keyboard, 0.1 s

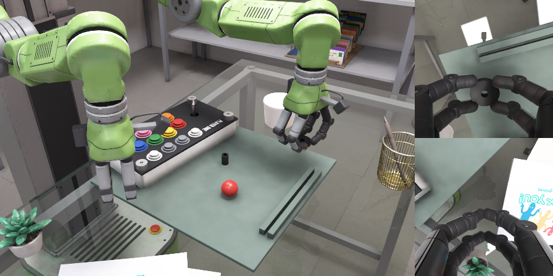R -158 438 507, -3 100 0, 24 1 -97, 0, tips 18 -5 147, 18 6 147, -18 6 146, -18 -4 146. L 190 480 700, 1 100 -1, -80 0 -60, 17, tips 19 17 130, 18 -16 130, -18 -15 130, -18 17 131. Base. Camera 551, -1 55 84, 100 2 0

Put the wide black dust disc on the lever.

L> a8 r9 w6 q3 x15
